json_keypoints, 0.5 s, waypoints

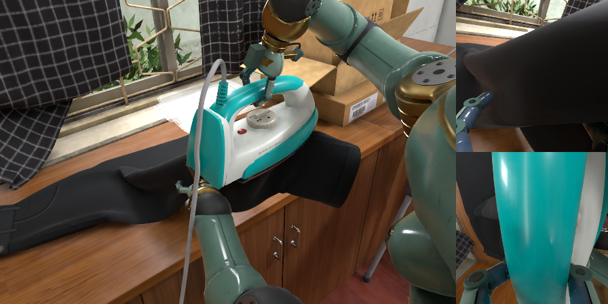R 287 -272 1108, 37 -12 -92, -66 67 -35, 0, tips 0 -4 91, 0 3 92. L 409 -328 906, 36 -89 -28, -90 -41 17, 63, tips 0 37 97, 0 -37 97. Camera 233 253 1357, 15 -82 -55, -99 -14 -6
{"right": {"points": [243.1, -257.3, 1218.9, 293.5, -278.6, 1111.6, 280.4, -265.2, 1104.6], "thumb": [0.0, -4.1, 91.5], "index": [0.0, 3.1, 92.3]}, "left": {"points": [366.0, -220.5, 939.0, 371.7, -344.7, 912.9, 446.4, -310.3, 898.8], "thumb": [0.0, 37.5, 96.7], "index": [0.0, -36.9, 96.7]}}

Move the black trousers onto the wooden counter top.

{"right": {"points": [242.6, -257.4, 1221.6, 292.8, -278.5, 1114.2, 279.6, -265.1, 1107.3], "thumb": [0.0, 17.4, 72.9], "index": [0.0, -27.8, 66.1]}, "left": {"points": [368.0, -222.9, 943.1, 377.3, -345.5, 916.3, 445.0, -314.2, 903.6], "thumb": [0.0, 38.8, 96.7], "index": [0.0, -27.8, 96.7]}}
